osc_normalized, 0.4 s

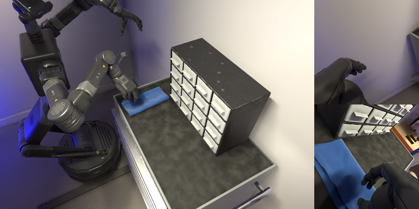R 338 -416 61, -1 3 -100, 49 -87 -3, 27, tips 15 26 124, 24 68 126, 6 68 125, -10 40 66, -22 39 59. L 500 -62 201, 0 0 -100, -100 0 0, 96, tips 15 12 123, 21 -106 124, 4 -106 125, -13 -107 122, -28 -104 102. Camera 162 -1134 796, 27 62 -74, 90 -44 -4

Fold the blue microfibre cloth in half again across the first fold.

[-0.020, 0.020, 0.008, 0.014, 0.016, -0.426, 0.44, 0.000, 0.000, 0.000, 0.000, 0.000, 0.000, 0.000, 0.000, 0.000, 0.000, 0.000, 0.000, 0.000, 0.000, 0.000, 0.000, 0.000, 0.000, 0.000, 0.000, 0.000, -1.00, 0.000, 0.000, 0.000, 0.000, 0.000, 0.000, 0.000, 0.000, 0.000, 0.000, 0.000, 0.000, 0.000, 0.000, 0.000]
